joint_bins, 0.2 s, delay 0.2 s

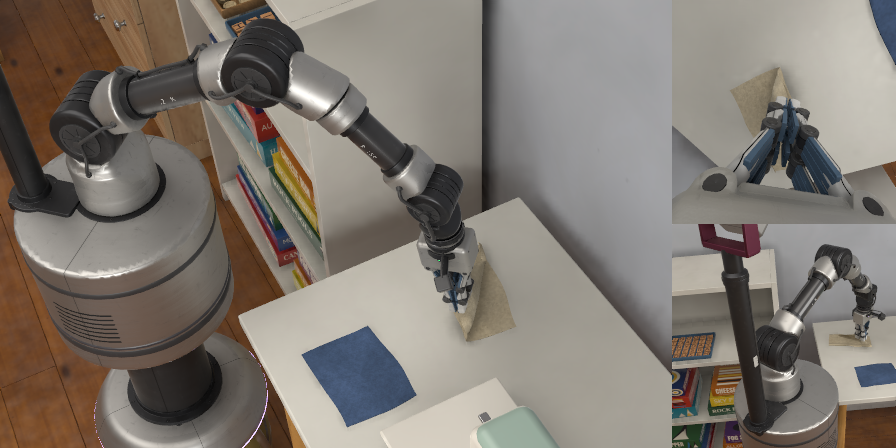R joints 88 57 81 7 36 -93, 69 -593 804, 8 -11 -99, 2 99 -11, 2. Torso joints 28. Camera -1084 -933 2281, 62 30 -73, 34 -94 -9

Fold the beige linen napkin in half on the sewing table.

131 131 126 150 117 83 9 128
